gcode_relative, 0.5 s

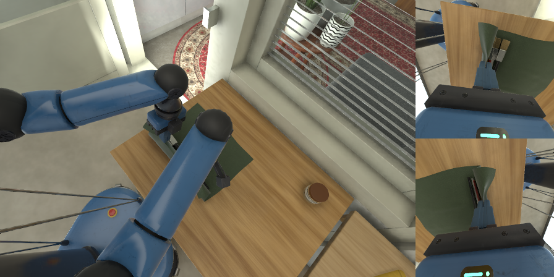R 420 -77 92, -18 0 -98, -98 0 18, 2. L 420 67 92, -19 0 -98, 98 1 -19, 2. Base. Camera 293 -200 679, 35 27 -90, 76 -65 9

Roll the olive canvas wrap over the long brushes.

T1 G91 G1 X30.1 Y-0.5 Z-19.4 A0.3 B4.2 C0.0 S3.2
T2 G91 G1 X30.7 Y-0.5 Z-17.1 A0.1 B4.3 C0.0 S4.0
